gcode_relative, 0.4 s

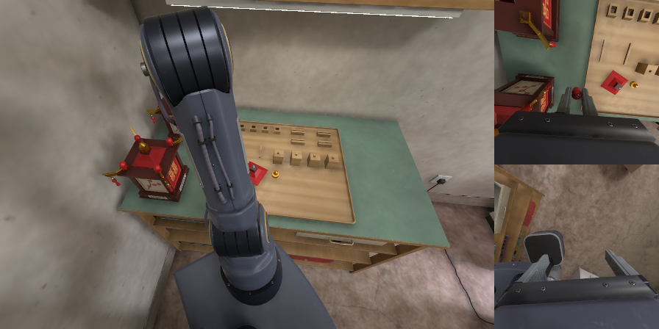R 342 -464 347, 0 0 -100, 0 -100 0, 110. L 122 585 215, 0 -1 -100, 84 -54 1, 18. Base. Head 62 55. Camera 5 64 723, 27 51 -82, 88 -47 0

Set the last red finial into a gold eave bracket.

T1 G91 G1 X0.0 Y0.3 Z0.1
T2 G91 G1 X-22.4 Y79.8 Z11.6 A0.2 B-0.1 C9.1 S0.0
